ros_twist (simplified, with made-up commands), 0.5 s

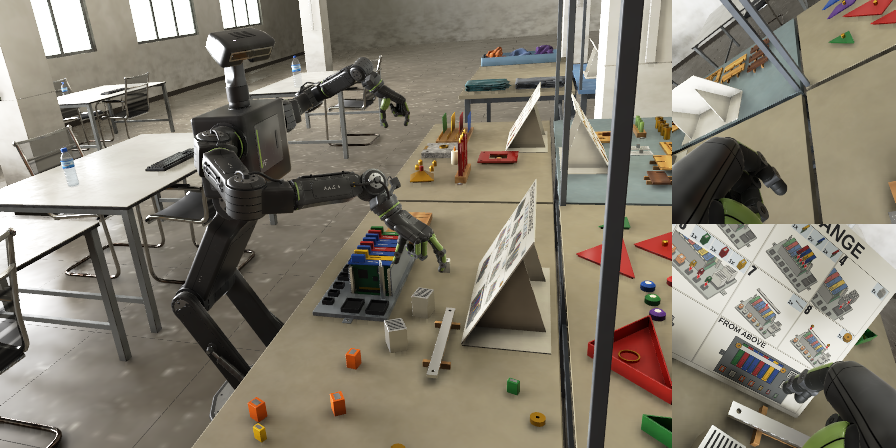R 591 -276 151, 0 0 -100, 99 -17 0, 96, tips 15 -12 123, 23 106 124, 6 106 125, -10 40 66, -22 39 60. L 379 449 336, 0 -1 -100, -94 -34 0, 35, tips 15 -12 124, 15 -81 126, 6 -43 74, -10 -41 66, -22 -39 59. Base. Camera 855 -1504 756, -33 87 -36, 94 32 -10

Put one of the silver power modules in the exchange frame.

right_twist: {linear: {x: 0.003, y: 0.027, z: -0.090}, angular: {x: 0.00, y: 0.00, z: 0.00}}
right_gripper: {position: 0.070}
right_thumb: {thumb_x: 0.001, thumb_y: 0.035, thumb_z: 0.003}
right_index: {index_x: 0.002, index_y: -0.039, index_z: 0.002}
right_middle: {middle_x: 0.000, middle_y: -0.034, middle_z: 0.000}
right_ring: {ring_x: 0.000, ring_y: 0.000, ring_z: 0.000}
right_little: {little_x: 0.000, little_y: 0.000, little_z: 0.000}
left_twist: {linear: {x: 0.000, y: 0.000, z: 0.000}, angular: {x: 0.00, y: 0.00, z: 0.00}}
left_gripper: {position: 0.035}
left_thumb: {thumb_x: 0.000, thumb_y: 0.000, thumb_z: 0.000}
left_index: {index_x: 0.000, index_y: 0.000, index_z: 0.000}
left_middle: {middle_x: 0.000, middle_y: 0.000, middle_z: 0.000}
left_ring: {ring_x: 0.000, ring_y: 0.000, ring_z: 0.000}
left_little: {little_x: 0.000, little_y: 0.000, little_z: 0.000}
cmd_vel: {linear: {x: 0.000, y: 0.000}, angular: {z: 0.000}}
